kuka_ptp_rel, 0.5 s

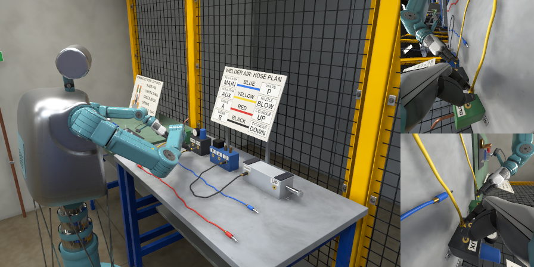R joints 57 22 -59 89 47 -46 -51, 606 -24 900, 69 0 -73, 0 100 -1, 2, tips 16 34 124, 16 58 126, 6 45 63. L joints 61 45 -66 93 72 -34 -66, 605 160 898, 69 0 -72, 0 100 0, 1, tips 15 -36 124, 16 -60 126, 7 -45 62. Torso joints 300. Base. Camera -212 -1329 1534, 53 78 -34, 82 -57 -2

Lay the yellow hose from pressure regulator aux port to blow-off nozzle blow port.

R: PTP_REL {A1 2.46, A2 -2.04, A3 -0.10, A4 -5.35, A5 4.39, A6 -0.10, A7 -3.12}
R: GRIP(0.0)
R: SET_thumb({thumb_x -1.6, thumb_y 0.5, thumb_z 0.0})
L: PTP_REL {A1 1.73, A2 -2.70, A3 0.06, A4 -4.48, A5 3.10, A6 -1.47, A7 -2.94}
L: GRIP(0.4)
